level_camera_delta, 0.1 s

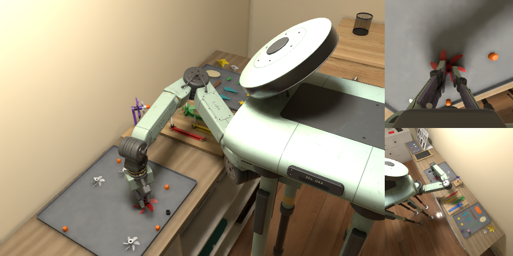R -225 1006 801, 0 100 0, 89 0 46, 13. Base. Camera 1041, -3 65 76, 100 5 0

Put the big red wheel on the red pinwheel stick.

R501491507500500500487 B500500500
